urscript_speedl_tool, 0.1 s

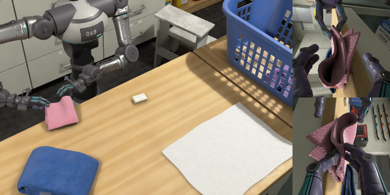R -329 1049 979, 99 14 -4, 14 -99 0, 1, tips 0 -6 97, 8 8 99, -8 6 99. L -276 1056 1023, -61 15 -78, 9 99 12, 60, tips 0 36 96, 8 -35 97, -8 -35 97. Camera 1076, 4 71 70, 100 -5 0

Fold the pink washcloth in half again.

speedl(in_tool([0.000, 0.010, -0.001, 0.00, 0.00, 0.00]), a=5) # right
rq_move(255) # right
set_thumb([0.000, 0.000, 0.000]) # right
set_index([0.000, 0.000, 0.000]) # right
set_middle([0.000, 0.000, 0.000]) # right
speedl(in_tool([-0.010, -0.007, 0.053, 0.00, 0.00, 0.00]), a=5) # left
rq_move(72) # left
set_thumb([0.000, 0.000, 0.000]) # left
set_index([0.000, 0.000, 0.000]) # left
set_middle([0.000, 0.000, 0.000]) # left
